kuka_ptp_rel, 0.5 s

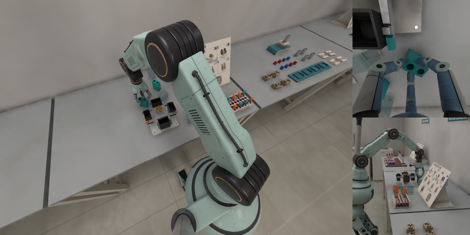R joints -17 40 82 -2 52 -39, 548 171 73, 0 0 -100, 54 84 0, 27, tips 0 -20 146, 20 11 146, -20 10 146. Torso joints 291. Base. Camera 32 182 665, 45 -21 -87, -42 -91 0

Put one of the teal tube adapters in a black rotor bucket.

PTP_REL {A1 0.62, A2 -6.86, A3 -0.31, A4 0.72, A5 6.78, A6 -5.09}
GRIP(11.4)
SET_thumb({thumb_x 0.0, thumb_y 0.2, thumb_z -0.3})
SET_middle({middle_x 1.4, middle_y 0.3, middle_z 0.2})
